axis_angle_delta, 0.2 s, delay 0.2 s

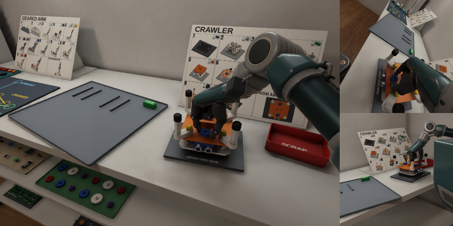R 519 -21 80, -1 0 -100, -5 100 0, 11, tips 16 28 124, 15 65 125, 7 45 63, -10 42 56, -22 42 50. Camera 171 -230 377, 62 59 -53, 68 -73 -1

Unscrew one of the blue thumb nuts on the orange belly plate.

position: -0.1 0.0 0.2; rotation: -0.01 -0.01 -1.00 34.7; gripper: 1.6; thumb: 0.1 -0.3 0.0; index: 0.0 0.3 0.0; middle: 0.0 0.0 0.0; ring: 0.1 0.0 0.0; little: 0.0 0.0 0.0
